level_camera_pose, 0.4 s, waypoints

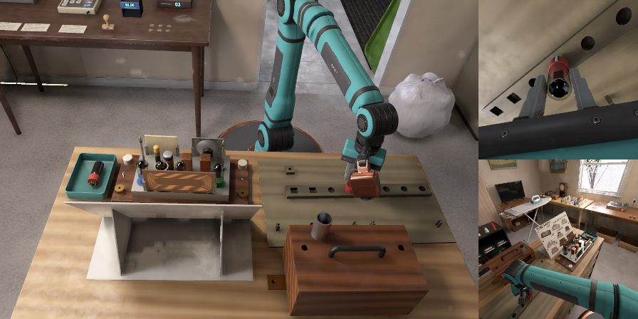R 392 877 785, 0 100 0, 93 0 -37, 33. Camera 954, 4 72 69, 100 -5 0
R598719446500600500593500463033

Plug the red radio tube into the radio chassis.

R598719446500600500593500463024
